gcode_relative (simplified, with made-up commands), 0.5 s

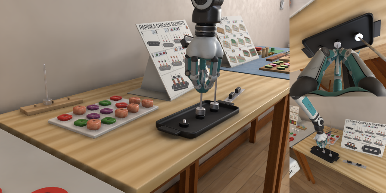R 481 7 101, 0 0 -100, -97 -24 0, 0, tips 0 -8 145, 7 -1 146, 3 7 147, -5 7 145, -9 -2 145. Base. Camera 53 787 334, 61 -74 -29, -77 -64 0

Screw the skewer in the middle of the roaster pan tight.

G91 G1 X-0.5 Y-0.2 Z0.3 A0.0 B0.0 C0.0 S8.5
M100 (thumb) -1.0 -15.6 5.1
M100 (index) 18.3 -8.2 8.0
M100 (middle) 10.7 13.0 5.5
M100 (ring) -8.7 16.0 7.3
M100 (little) -17.4 -2.9 7.3
